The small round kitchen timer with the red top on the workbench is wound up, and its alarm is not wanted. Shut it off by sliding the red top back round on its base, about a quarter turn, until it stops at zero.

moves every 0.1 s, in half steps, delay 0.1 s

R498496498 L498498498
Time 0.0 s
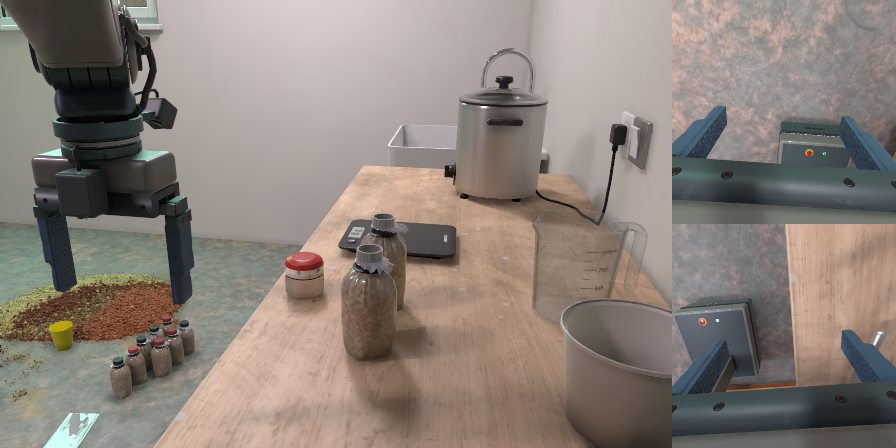C519 R449555366500600500598500478110e471473282 L294594479500600500597500478110e276572397

R500496498
R508494502502500498500
R518488510507500497500
R535482520513498495500
R553474528518498494500
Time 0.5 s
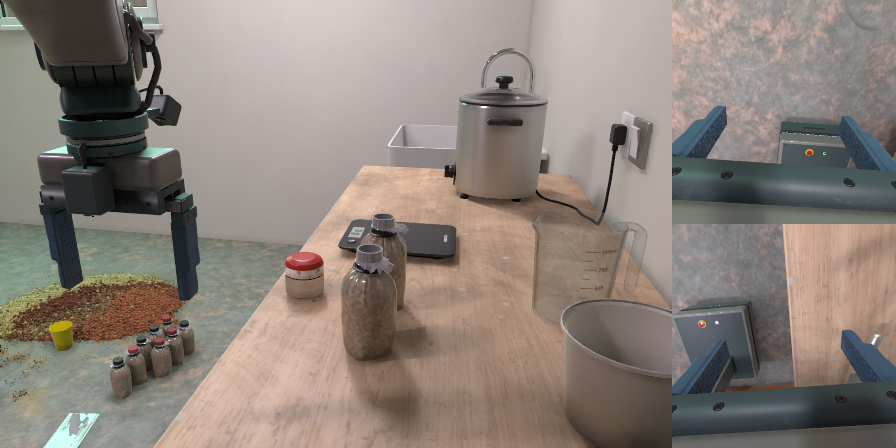C519 R451553368501600503598500478110e472475281 L294594479500600500597500478110e276572397

R570468536521498490500
R587462541525498489500
R601458544527500487500
R613454545530500486500 L496498499
R624456541530502484500
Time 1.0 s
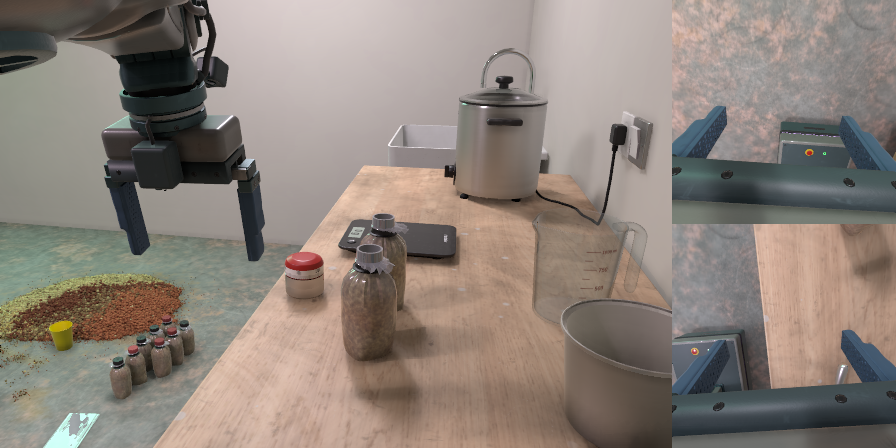C519 R469546376508598520598496479110e475491275 L294594479500600500597500478110e276572397

R630460540528504484500e510624500
R631466537526506485500e508626518
R627474536523506487500
R617486536521506490500
R606498539516506493500
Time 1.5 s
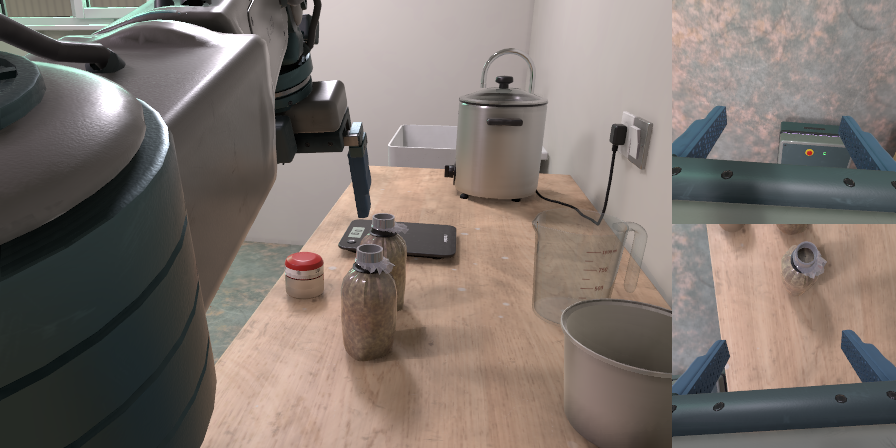C519 R496540385517592536597492475110e477516279 L294594479500600500597500478110e276572397

R590510546511506496500
R572518554508502500500
R552524564504500501500 L498498500
R530526572501496504500
R510524578499494506500
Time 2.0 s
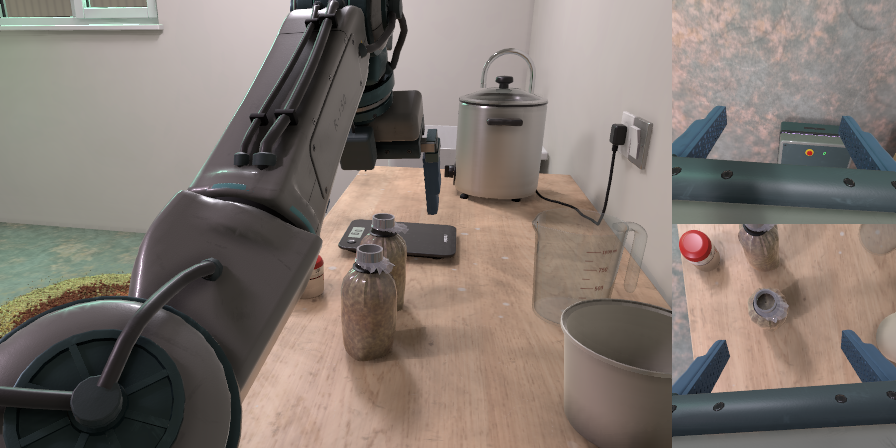C519 R511544396517590541596494474110e473540301 L294594479500600500597500478110e276572397

R492520582497492505500
R480516584495488505500
R470510582493486505500
R464504574492486507500
R461500565493488505500
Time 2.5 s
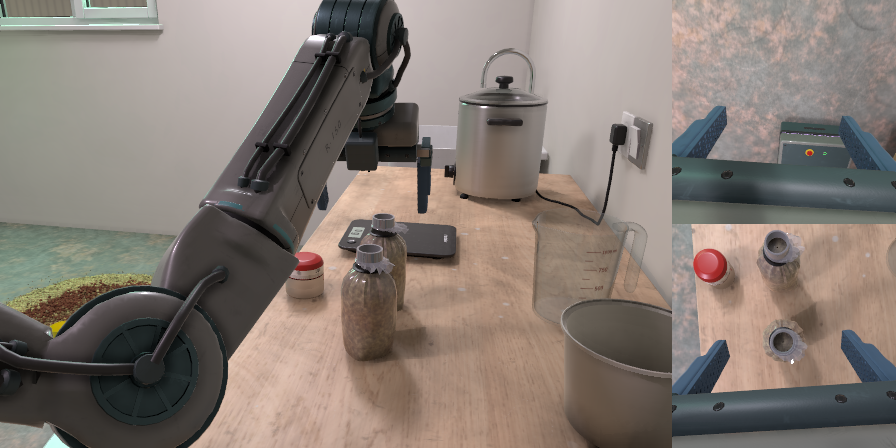C519 R508548413509592539598498482110e464547327 L294594479500600500597500478110e276572397

R464496554495490505500
R471494541497492503500
R478494526498494502500
R487494514
hold
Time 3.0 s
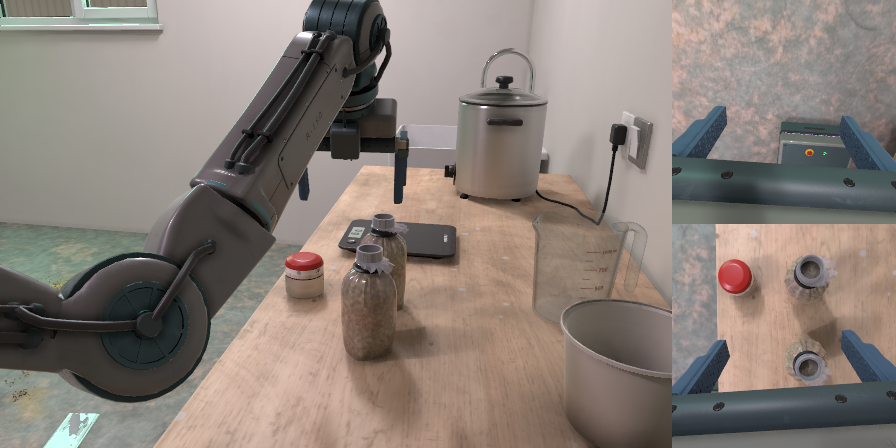C519 R503548421505593537599500487110e460546338 L294594479500600500597500478110e276572397

R496496501
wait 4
R495494497
R495492495
hold
hold
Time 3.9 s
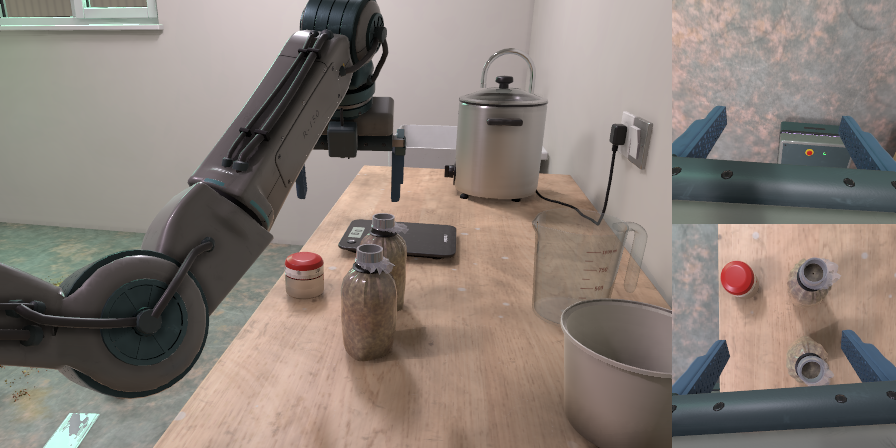C519 R503547421505593537599500487110e459546338 L294594479500600500597500478110e276572397

R497496497
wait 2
R493498503
R488500508500504500500
R482504517500510500500
R475508523500516500497
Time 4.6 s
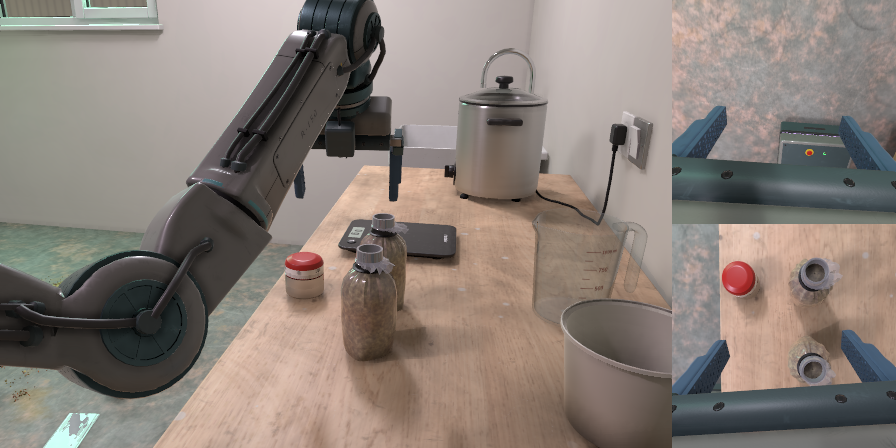C519 R501548423505593536599500486110e459547339 L294593479500600500597500478110e276572397

R469512532500520500500
R461514539500524500495
R458518544500530500500
R455520548500534500496
R456524550500538500500
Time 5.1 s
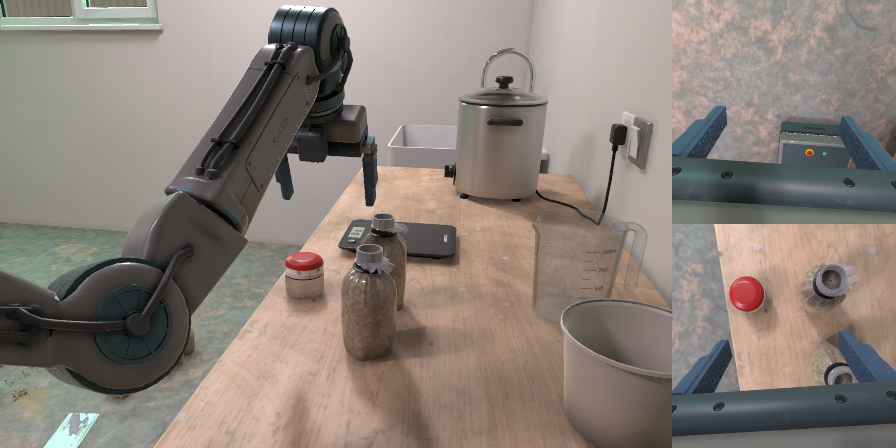C519 R494552432512593534594500466102e452551346 L294594479500600500597500478110e276572397

R456526550500540500497
R456530550500542500500
R459532548498544500497
R462534545498546502500
R466534542500546502500
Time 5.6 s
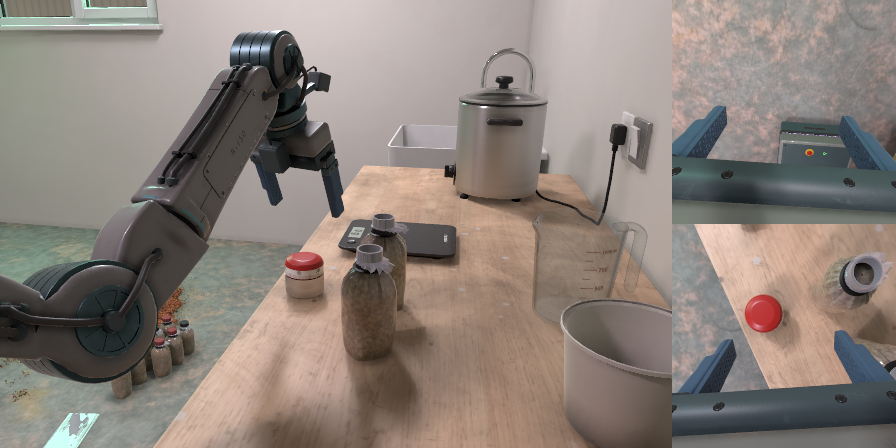C519 R487558441520594529581500442096e442555356 L294594479500600500597500478110e276572397

R471534539500546500500
R476534536500546500495
R482534529500544500500
R487534524500542500500
R492534517500540500500
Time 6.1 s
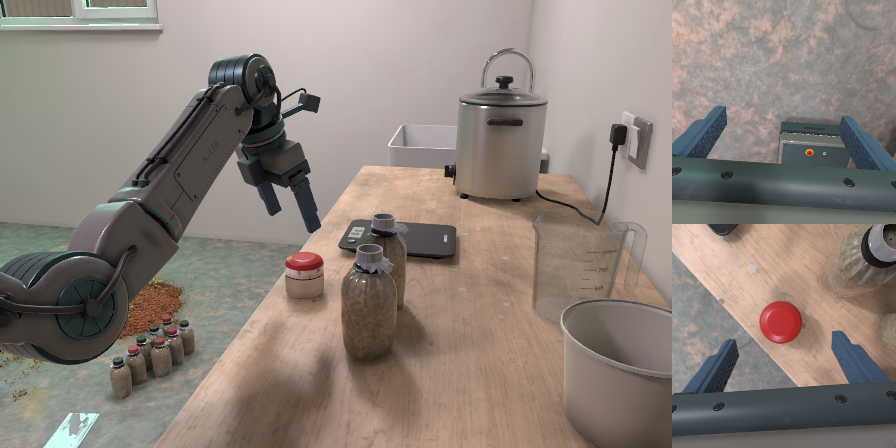C519 R482566448528594521559501419091e433556364 L294594479500600500597500478110e276572397

R497532514500538500496
R500528510498536500500
R500526508500532500500
R501522504500526500500
R504518501500522500500
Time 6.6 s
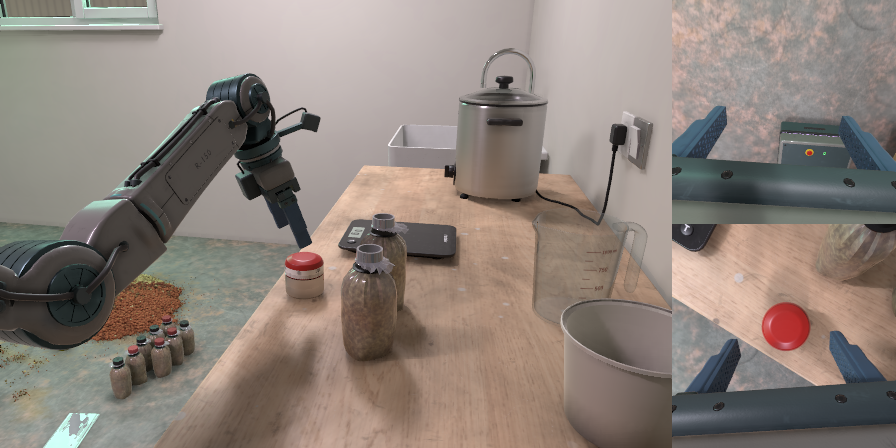C519 R483573451532594513537500407087e429554368 L294594479500600500597500478110e276573397

R502512498500516500500
R502508498500512500500
hold
hold
hold
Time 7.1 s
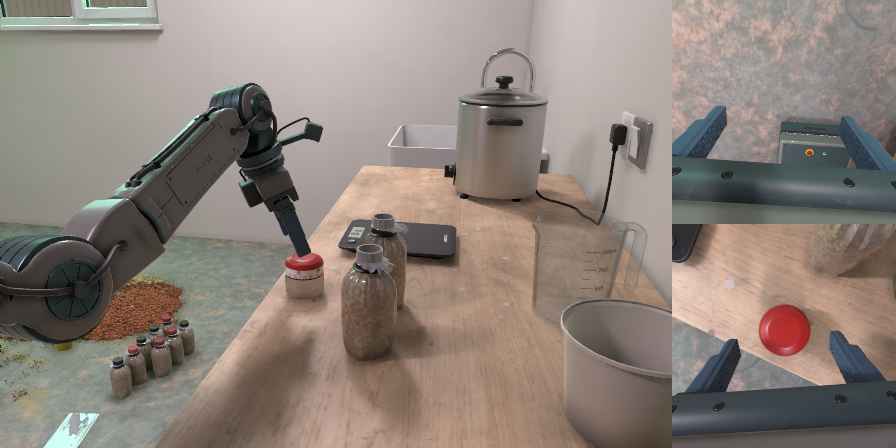C519 R483575451532594510529500404087e428554369 L294594479500600500597500478110e276573397

hold
R498502498
R500508498
R504518499
R506526499500500500496
R506532499
R508534500500500500493
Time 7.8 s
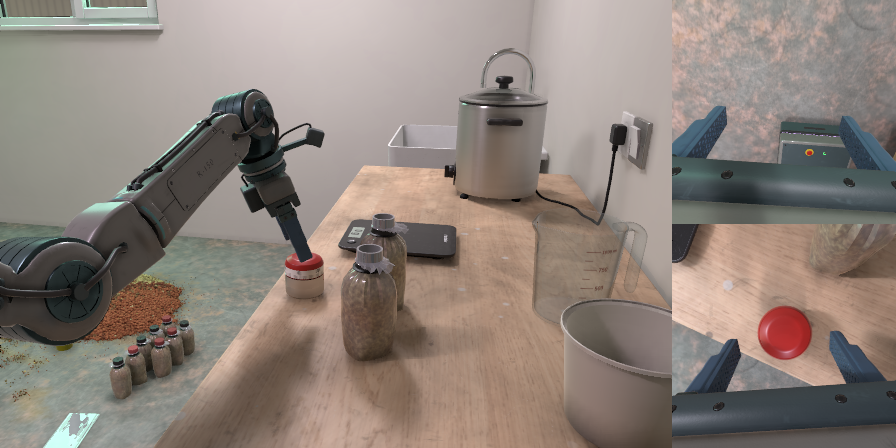C519 R484579452532594510529500404087e428554368 L294594479500600500597500478110e276572397

R506532499
R506530499500500500496
R504524499
R504518499
R502510500
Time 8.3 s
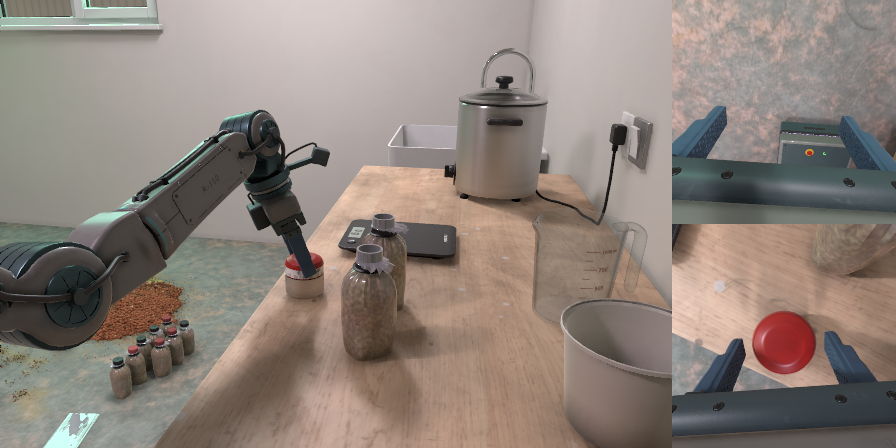C519 R486586452532594510529500404077e428555368 L294594479500600500597500478110e276572397

hold
hold
R498498498500500498497
hold
hold
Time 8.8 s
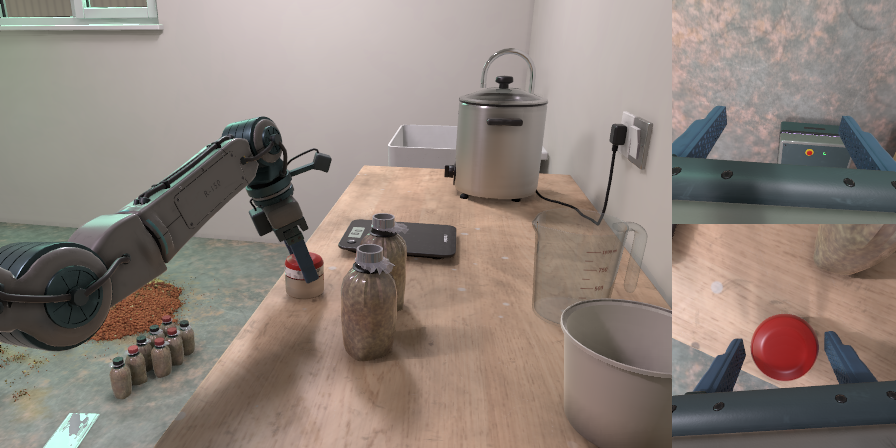C519 R486587452533594510529500404074e428555368 L294594479500600500597500478110e276573397

hold
hold
hold
R496496499500500500492
hold
R498496498500500500492
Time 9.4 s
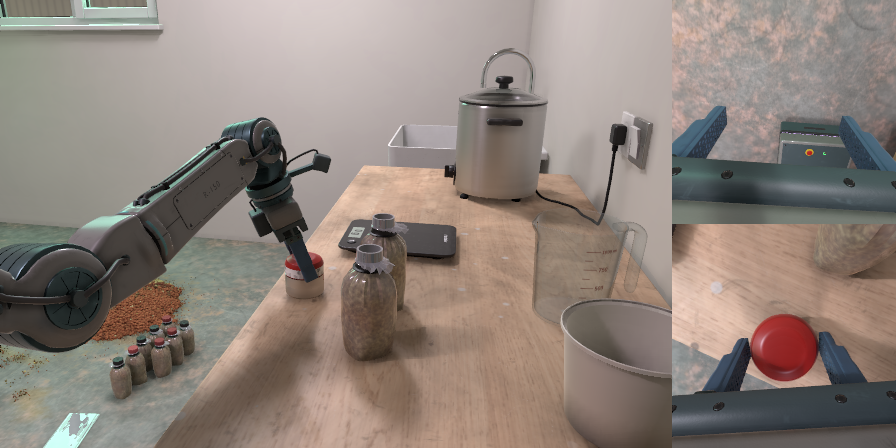C519 R486587452533594510529500404061e428555368 L294594479500600500597500478110e276572397

R498496498
R498496498500500500492
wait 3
R498498498
R498504498
R498510498
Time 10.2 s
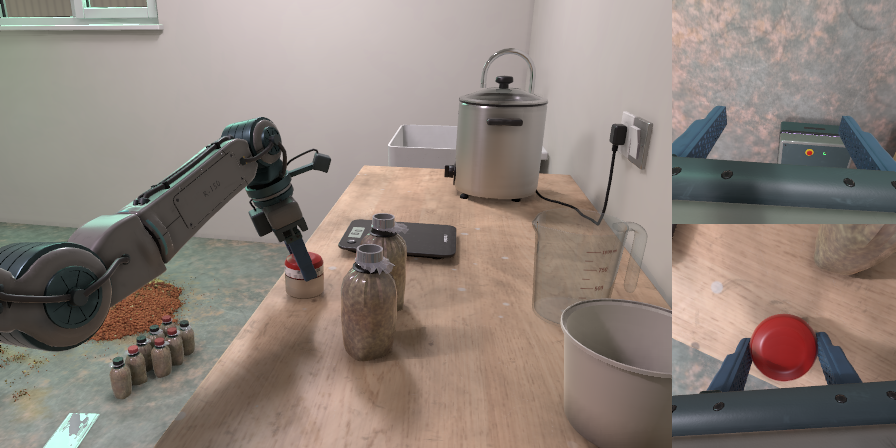C519 R486587452533594510529500404061e428555368 L294593479500600500597500478110e276572397

R498516498
R498520498
hold
hold
hold
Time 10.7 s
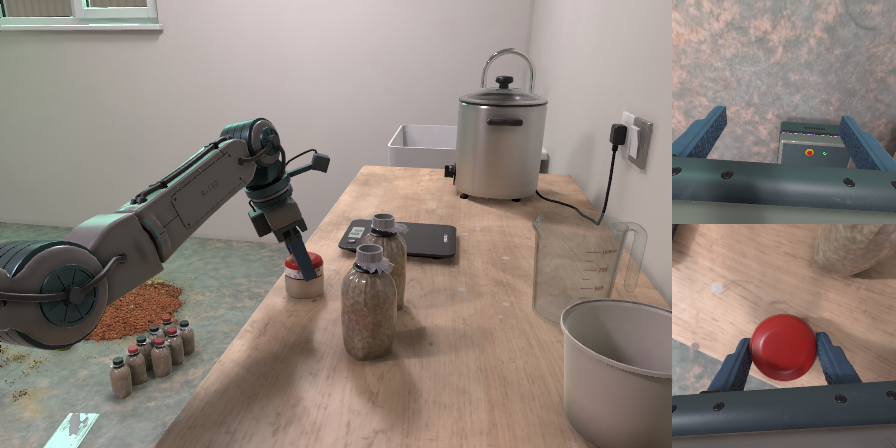C519 R486587452534594510529500404061e428555368 L294593479500600500597500478110e276572397

R498520498500498502500
R498520498500496502500
R498520498499490504500
R498520498499486504500
R498522498499480504500
R498520498500474502500
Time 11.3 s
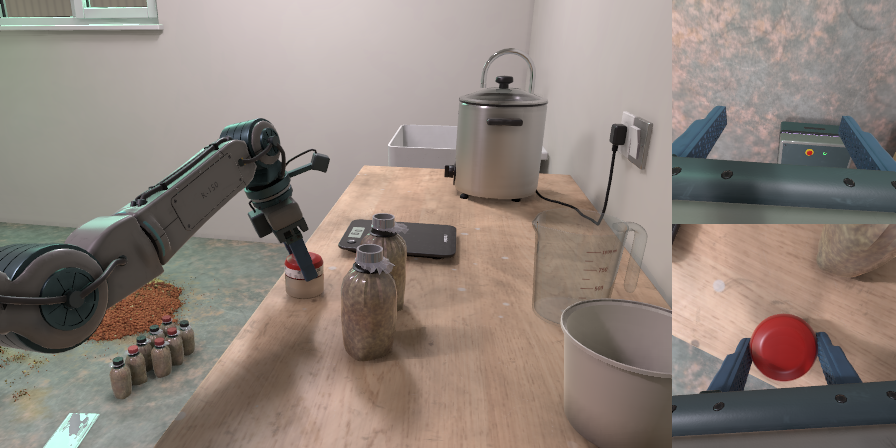C519 R486587452533594513536500407061e429556367 L294593479500600500597500478110e276572397

R498520498500470502500
R498520498500468502500
R498520498499468504500
R498520498499468504500
R498520498497468503500
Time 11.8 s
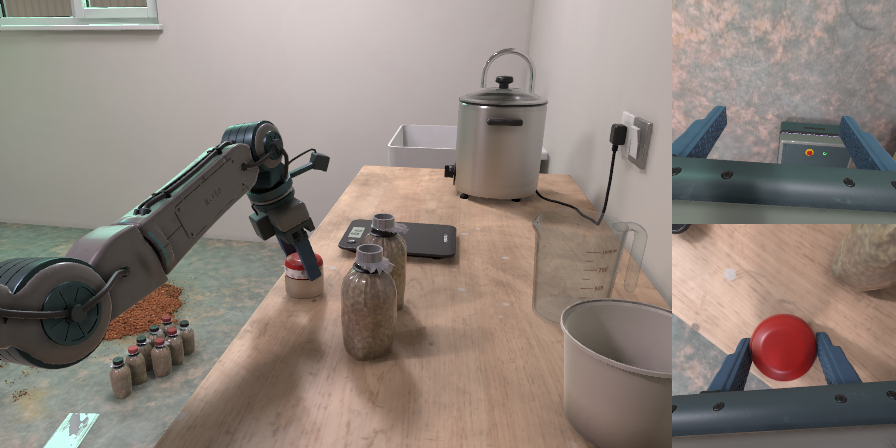C519 R486587452529594519555500416061e431558364 L294593479500600500598500478110e276572397

R498520498498468502500
R498522498498468502500
R498522498498468502500
R499520496498468502500
R499520496498466502500
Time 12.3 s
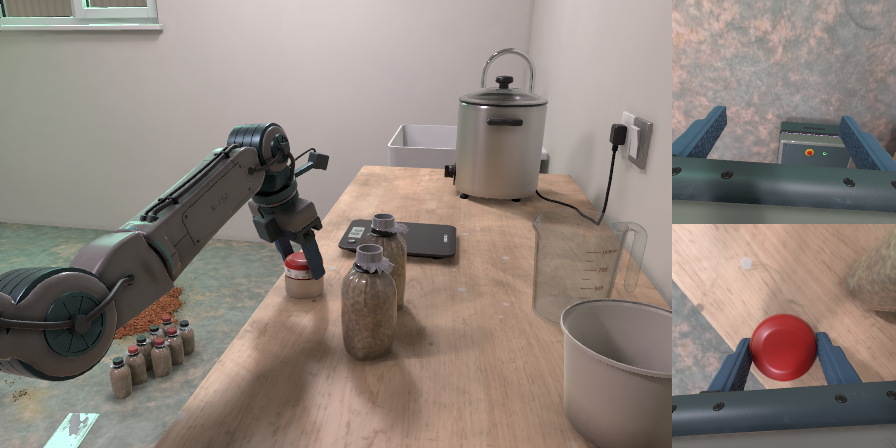C519 R486587452525594525570500429061e433560361 L294593479500600500597500478110e276572397

R499522496498466502500
R499522496498468502500
R499520496498468502500
R499520496497468503500
R499522496498468502500
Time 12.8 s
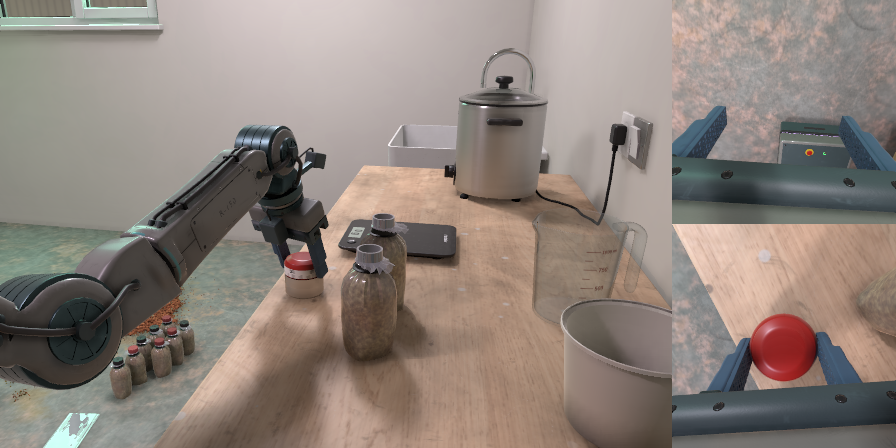C519 R486587452518593530586500449061e435560359 L294593479500600500597500478110e276572397

R499522496498468502500
R499520496498468502500
R499522496498468502500
R499522496498468502500
R499520496496468501500
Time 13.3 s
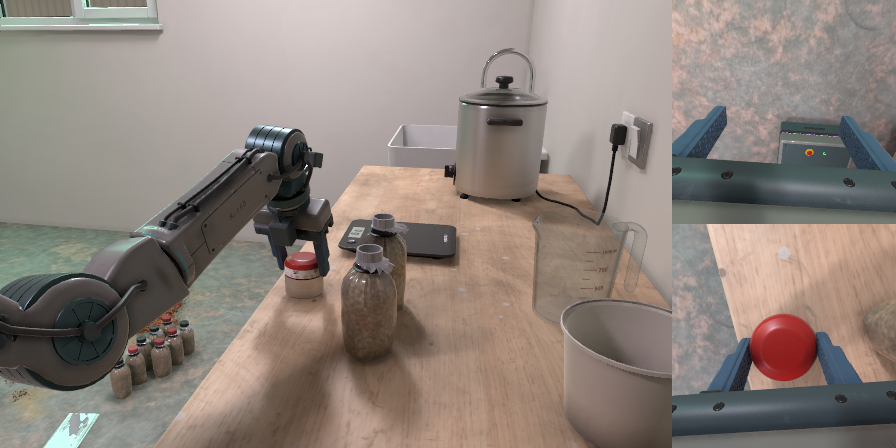C519 R486587452511593534595500469061e437559358 L294593479500600500597500478110e276572397

R501522496496468501500
R501522496496470501500
R501520496496474501500
R501522496496478501500
R501522496496480501500
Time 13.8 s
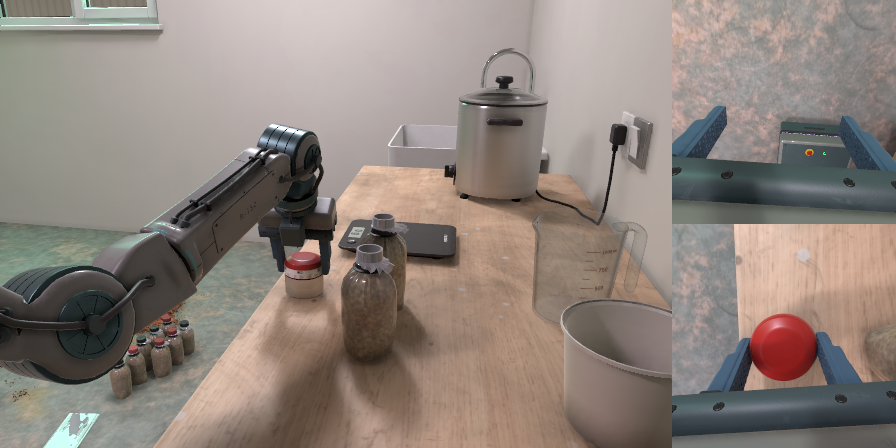C519 R486587452505593535599500487061e438557358 L294593479500600500597500478110e276572397

R501522496496482501500
R501522496496486501500
R501522496496488499500
R501522496496490499500
hold
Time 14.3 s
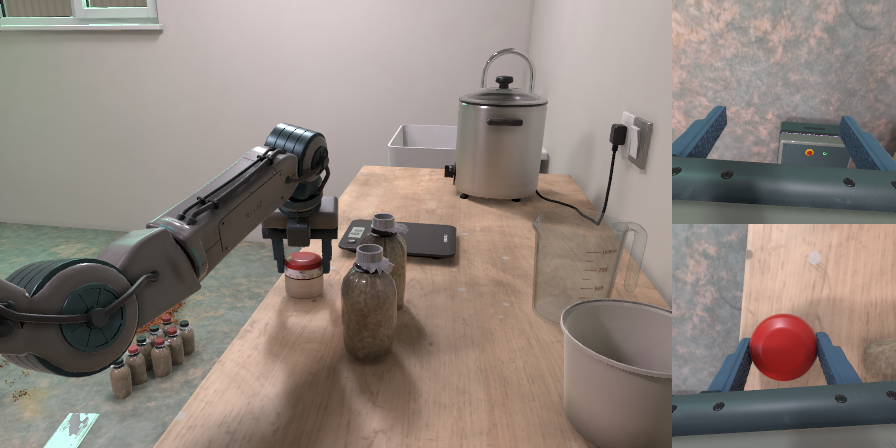C519 R486587452501593536600500498061e439556358 L294593479500600500597500478110e276572397

hold
hold
hold
R501522496496498501500
R501522496496496501500
R501522496496492499500
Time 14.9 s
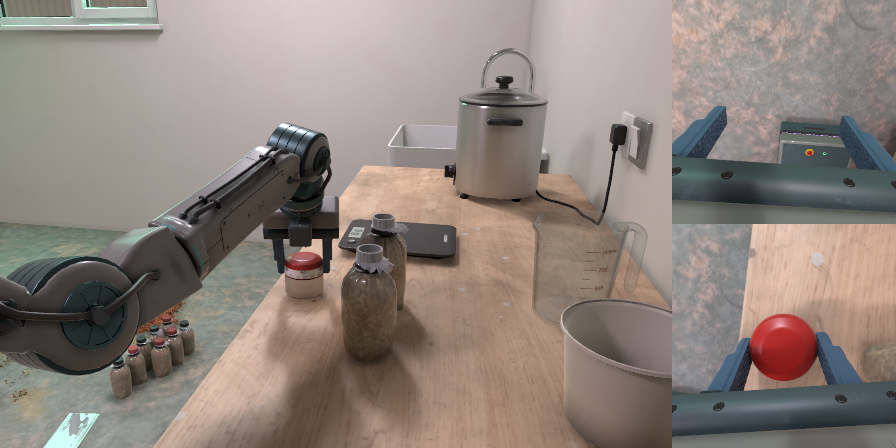C519 R486587452500593536600500501061e439555358 L294593479500600500597500478110e276572397

R501520496496488499500
R501522496496486499500
R501522496496486499500
R501520496496486499500
R501522496496488499500
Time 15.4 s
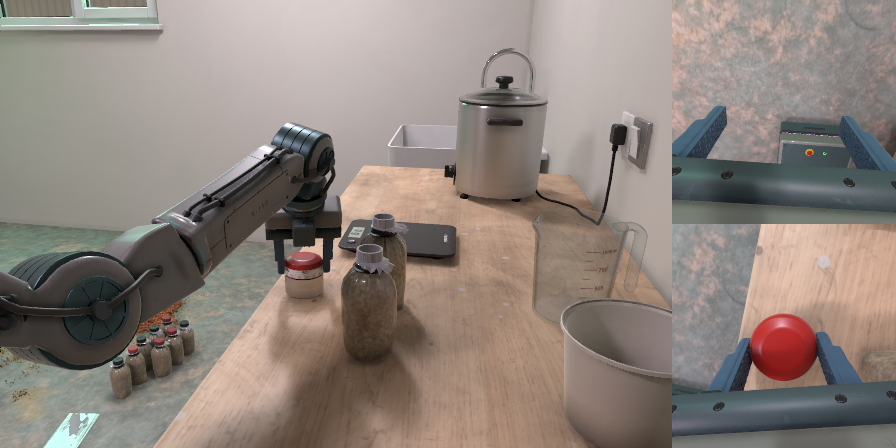C519 R486587452497593536600500509061e440554359 L294593479500600500597500478110e276572397

R501522496496490499500
R501522496496492499500
R501522496496494499500
R501520496496494499500
R501522496496494499500
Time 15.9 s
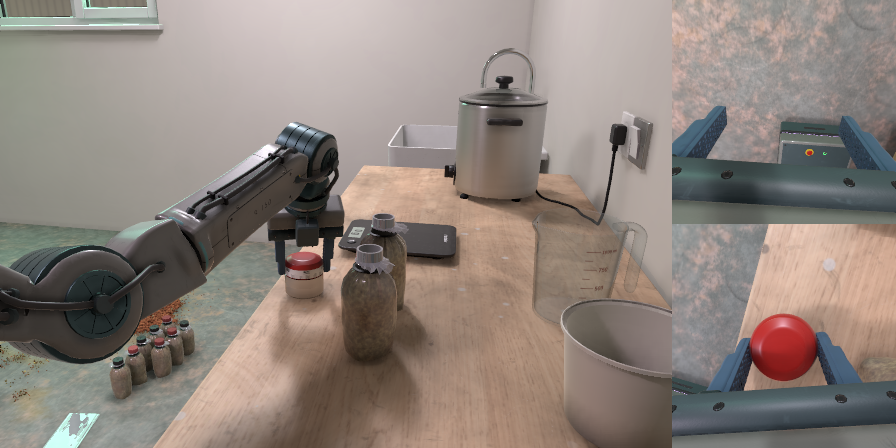C519 R486587452495593535599500515061e440553359 L294593479500600500597500478110e276572397

R501522496496494499500
R501520496496494499500
R501520496496494499500
R501522496
R501522496496496499500
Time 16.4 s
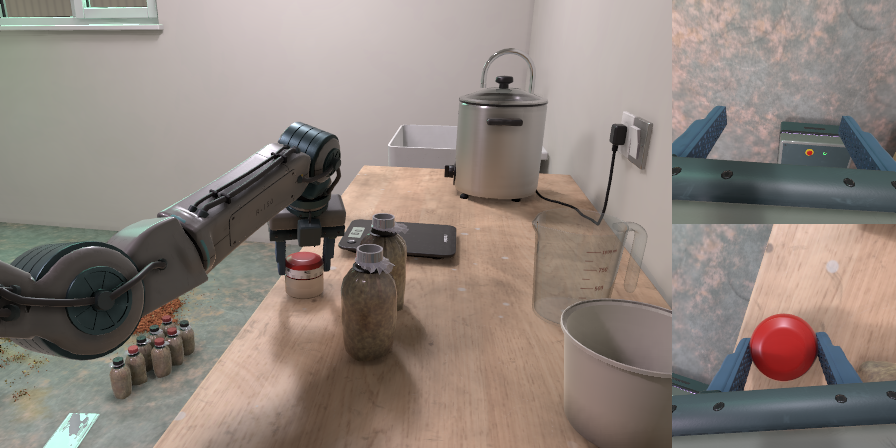C519 R486587452493593535598500519061e440552359 L294593479500600500597500478110e276572397

R501522496496494499500
R501520496496494499500
R501520496496494499500
R501522496496494499500
hold
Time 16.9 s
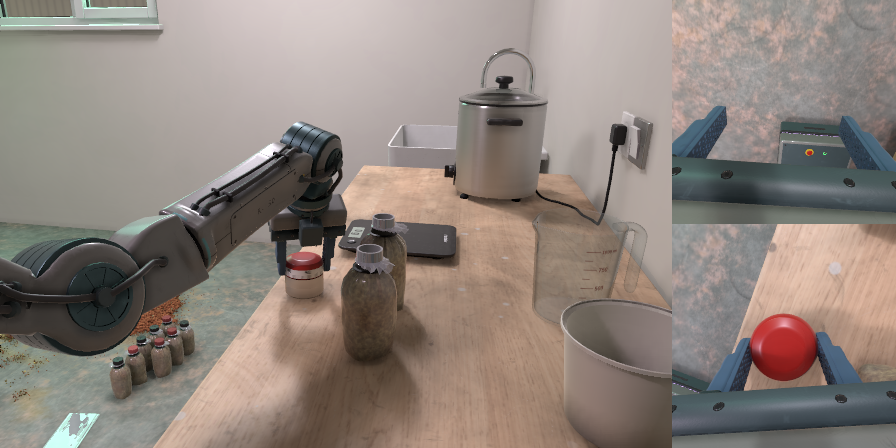C519 R486587452492593535597500523061e441551360 L294593479500600500597500478110e276572397

R501522496496494499500
hold
R501522496496494499500
hold
R501522496496494499500
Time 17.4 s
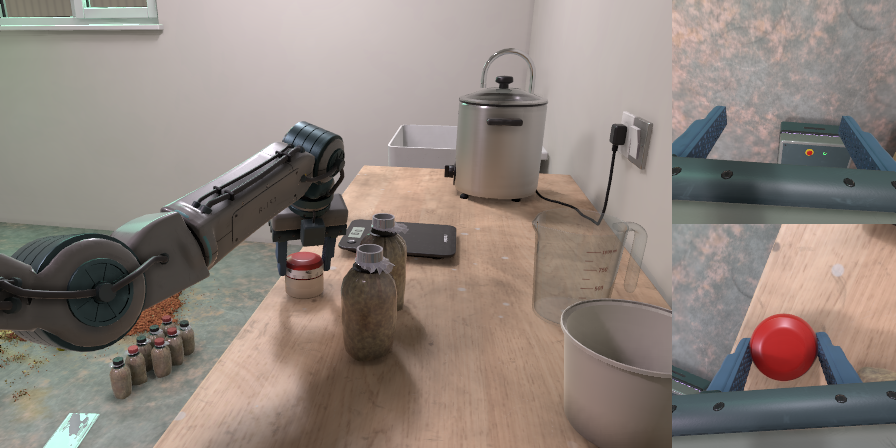C519 R486587452491593534596500526061e441550360 L294593479500600500597500478110e276572397

hold
hold
R502502500500502500500
R502502500500502500500
hold
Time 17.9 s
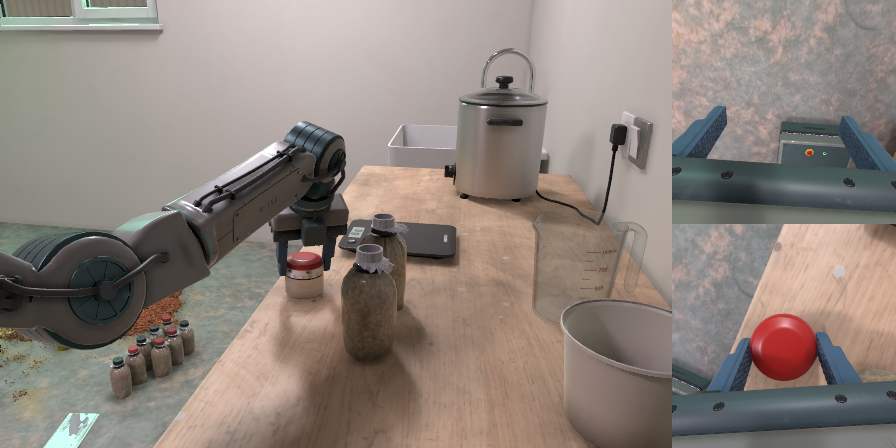C519 R486587452490593534596500527061e441550360 L294594479500600500597500478110e276572397

hold
hold
R498496498
hold
hold
hold
